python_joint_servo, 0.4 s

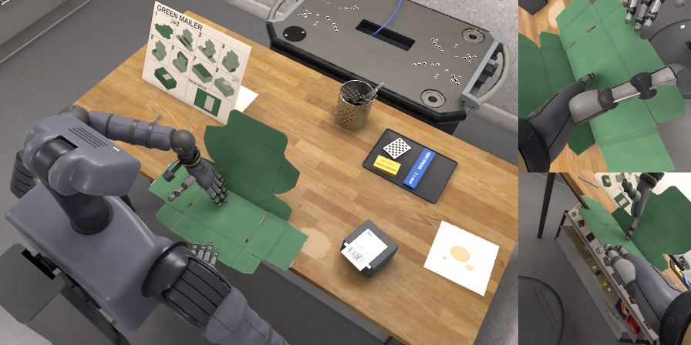R joints 7 44 -93 131 -37 -67 70, 194 -52 744, 12 7 -99, 84 52 14, 22, tips 55 104 74, 27 143 97, 4 140 114, -18 145 97, -40 123 85. L joints 51 41 -78 107 60 -73 -14, 410 139 786, -8 41 -91, -19 89 42, 96, tips 122 -2 32, 27 -143 97, 3 -153 102, -18 -145 97, -38 -123 85. Torso joints 707. Base. Camera -102 -491 2063, 45 32 -83, 59 -81 0
right.servo_j([0.128, 0.775, -1.625, 2.294, -0.640, -1.173, 1.227])
right.gripper.move(0.022)
right.move_thumb(0.055, 0.104, 0.074)
right.move_index(0.027, 0.143, 0.097)
right.move_middle(0.004, 0.140, 0.114)
right.move_ring(-0.018, 0.145, 0.097)
right.move_little(-0.040, 0.123, 0.085)
left.servo_j([0.889, 0.713, -1.366, 1.876, 1.052, -1.270, -0.236])
left.gripper.move(0.096)
left.move_thumb(0.122, -0.002, 0.032)
left.move_index(0.027, -0.143, 0.097)
left.move_middle(0.003, -0.153, 0.102)
left.move_ring(-0.018, -0.145, 0.097)
left.move_little(-0.038, -0.123, 0.085)
torso.move(0.707)
base.move(0.000, 0.000, 0.000)

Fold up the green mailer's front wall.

right.servo_j([-0.012, 0.689, -1.654, 2.145, -0.831, -1.234, 1.379])
right.gripper.move(0.029)
right.move_middle(0.004, 0.153, 0.102)
right.move_ring(-0.017, 0.144, 0.098)
left.servo_j([0.898, 0.682, -1.386, 1.842, 1.044, -1.313, -0.225])
left.move_thumb(0.122, 0.000, 0.031)
left.move_middle(0.005, -0.149, 0.106)
left.move_little(-0.038, -0.122, 0.086)
